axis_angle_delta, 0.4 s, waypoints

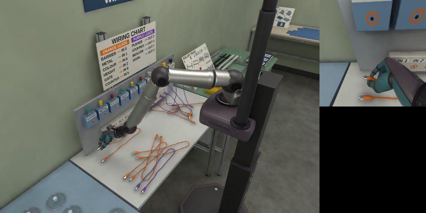R 609 436 75, 17 59 -79, 96 -28 0, 2, tips 16 34 125, 16 58 125, 6 44 67, -10 40 59, -21 41 54. Base. Camera -253 1022 1055, 49 -66 -58, -80 -59 0

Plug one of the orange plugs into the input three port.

position: -2.5 -8.1 4.6; rotation: 0.37 0.02 -0.93 33.2; gripper: 0.0; thumb: 0.4 2.4 -0.9; index: 0.4 -2.1 -0.9; middle: 0.0 0.1 -0.4; ring: 0.0 0.1 -0.3; little: 0.0 0.1 -0.2
base: 0.0 0.0 0.0
